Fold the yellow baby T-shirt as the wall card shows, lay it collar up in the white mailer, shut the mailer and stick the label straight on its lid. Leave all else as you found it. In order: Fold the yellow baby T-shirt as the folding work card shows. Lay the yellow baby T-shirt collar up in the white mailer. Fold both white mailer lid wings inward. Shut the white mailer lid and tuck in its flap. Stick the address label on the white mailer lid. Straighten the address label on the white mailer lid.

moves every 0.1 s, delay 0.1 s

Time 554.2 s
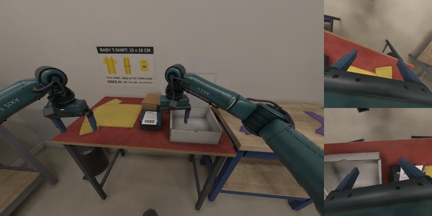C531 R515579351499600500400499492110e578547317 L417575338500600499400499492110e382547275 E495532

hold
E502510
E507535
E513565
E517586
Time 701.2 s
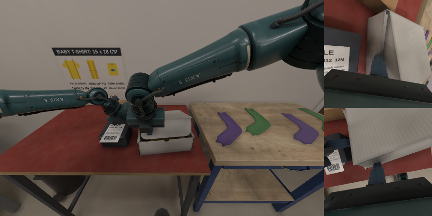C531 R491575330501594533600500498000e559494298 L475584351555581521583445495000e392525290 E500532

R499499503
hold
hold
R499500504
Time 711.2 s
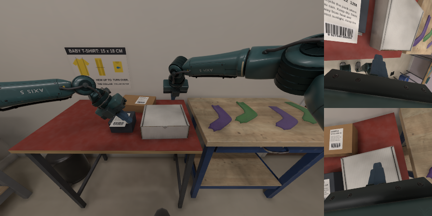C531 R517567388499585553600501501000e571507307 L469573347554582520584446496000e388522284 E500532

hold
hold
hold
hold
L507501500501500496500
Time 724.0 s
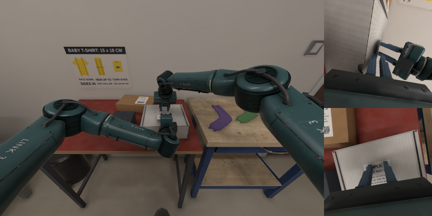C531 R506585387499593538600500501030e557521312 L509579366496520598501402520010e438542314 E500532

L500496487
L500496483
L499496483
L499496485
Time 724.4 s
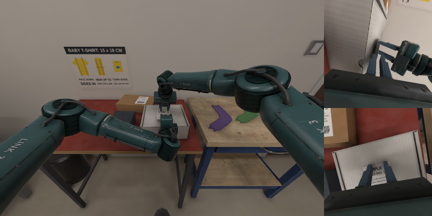C531 R506585387499593537600500501030e557521312 L509577361496520598501402520010e437542314 E500532

L500496487
L501497492e503496500
hold
hold
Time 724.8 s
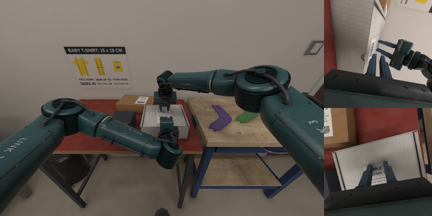C531 R506585387499593538600500501030e557521312 L509575356496520598501402520010e438541314 E500532

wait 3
L500501501
hold
L500501501
hold
hold
R500496500 L496499496500500500505
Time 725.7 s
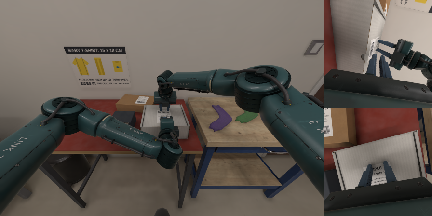C531 R506585387499593538600500501030e557521312 L509575356496520598501402520010e438541314 E500532

R500491497 L492498492
R500490488 L488496491500501500500
R500496481 L485495491499501500504
R501507485 L482495492
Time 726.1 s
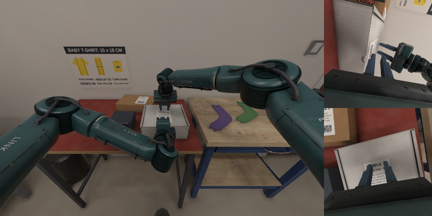C531 R506582383499593538600501501030e559518311 L505574352497521598501402521019e435540313 E500532

R501515493 L480495494500500500505
R500512498 L479496495500501500500
R500504500 L478496494499501500505e479492493
R501497498e499495499 L477497495e478491493
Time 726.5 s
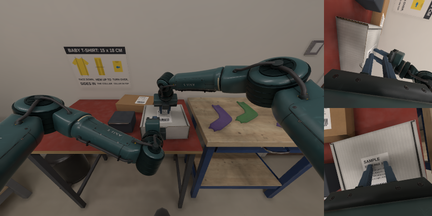C531 R506585381499592538600501501030e562517311 L496572349498521598502402521028e426538311 E500532

R501491495 L477497497499500500505
R500490488 L477497498
R500497482 L478498498499500500503
R501507487 L479499498
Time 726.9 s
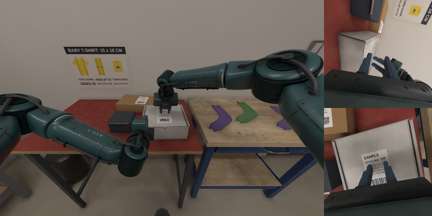C531 R506583376499593538600500501030e563514309 L486571348498523597502403523037e415535307 E500532

R500515494 L479499499500500500503
R500512498 L482499499
R500504498 L485499499499501500500
R500498497 L492500500
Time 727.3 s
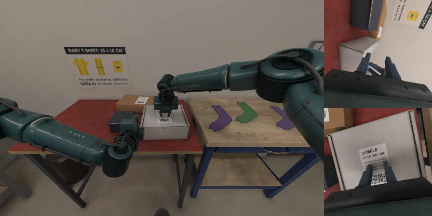C531 R506586374499592538600501501030e565513309 L477570347499523597502403523040e406535302 E500532

R500493494
R500492488
R501497481
R500508485
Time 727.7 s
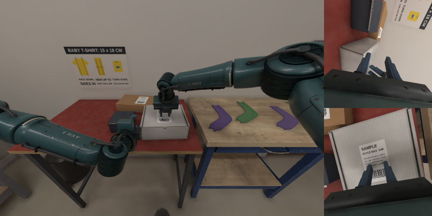C531 R506583370499593538600500501030e566511308 L476570347499524597502403524040e403534300 E500532

R500515494
R500512499 L500500500
Le501497500
hold
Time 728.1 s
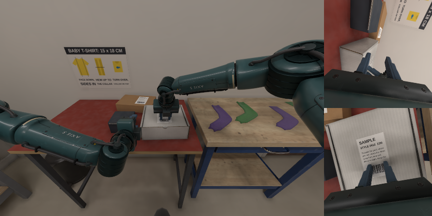C531 R507586368499592539600501501031e568510308 L476570347499524597502403524040e403534301 E500532

hold
hold
R500504499498500500505
R500499498498500500508
R501491498
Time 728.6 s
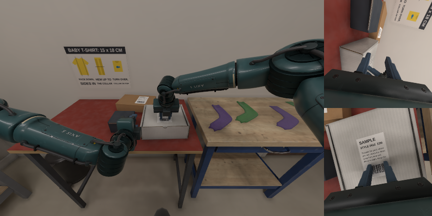C531 R506585367499593538600501501035e568510308 L476569347499524597502403524040e403533300 E500532

R501482498500500500515
R507473496
R514468494500500500522e514481489
R520467491
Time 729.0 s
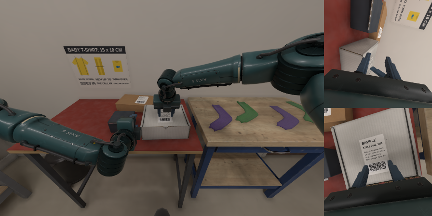C531 R508578366499593537600500501054e570506305 L476569347499524597502403524040e403533300 E500532

R522469487500500500520
R524473486
R526476486500500500515
R527480484
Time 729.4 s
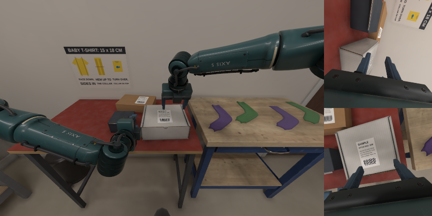C531 R517565361499593538600501501082e580499299 L476570347499524597502403524040e403533300 E500532

R526484484499500500509
R524488485
R520492487
R512496492
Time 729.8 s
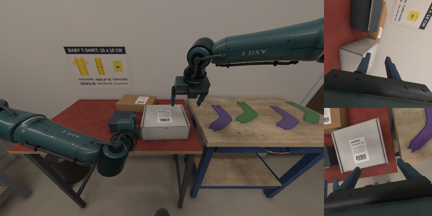C531 R529557354499593537600501501100e592496292 L476570347499524597502403524040e403533300 E500532

hold
hold
hold
L493496498499500500509
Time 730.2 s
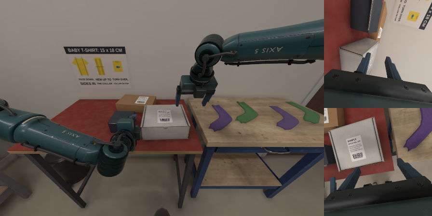C531 R532556352499593537600501501100e595496290 L476570347499524597502403524040e403533300 E500532

L484491496498500500523
L478486494498500500500
L476484494498500500527
L471483496497500500500
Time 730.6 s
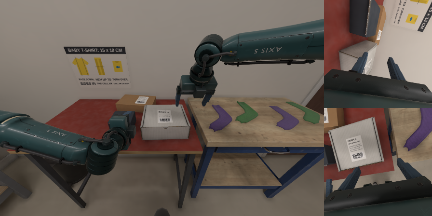C531 R532556352499593537600501501100e595496290 L470566345499526597502403526059e396531295 E500532

L467483500497499500518e466490461
L466481503497499500500
L468480503497500501509
R500500500 L470482501
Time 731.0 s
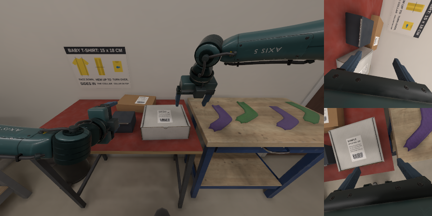C531 R532556352499593537600501501100e595496290 L456559345499530595502405530086e382527278 E500532

L472486499499500500506
L475489498499500499500
L480492498499500500500
L488496499499500500500
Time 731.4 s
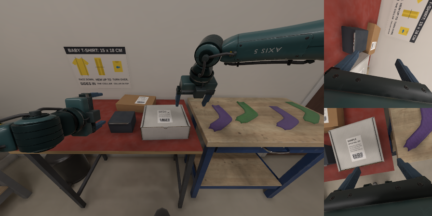C531 R532556352499593537600501501100e595496290 L444552345499533594502406533100e374531262 E500532

hold
hold
hold
hold
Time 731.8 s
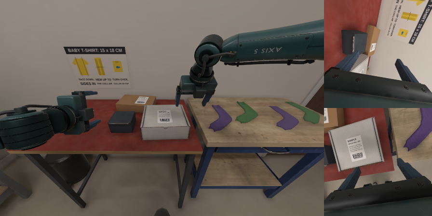C531 R532556352499593537600501501100e595496290 L441551344499534594502406534100e372532258 E500532

L500500500
hold
hold
hold
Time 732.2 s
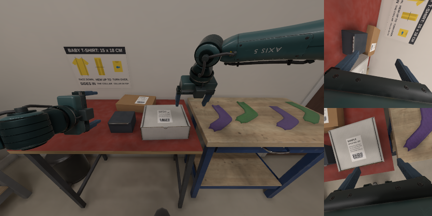C531 R532556352499593537600501501100e595496290 L441551344499534594502406534100e372532258 E500532

hold
hold
hold
hold
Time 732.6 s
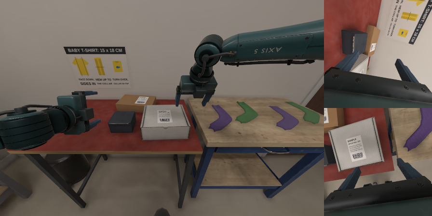C531 R532556352499593537600501501100e595496290 L441551344499534594502406534100e372532258 E500532

done
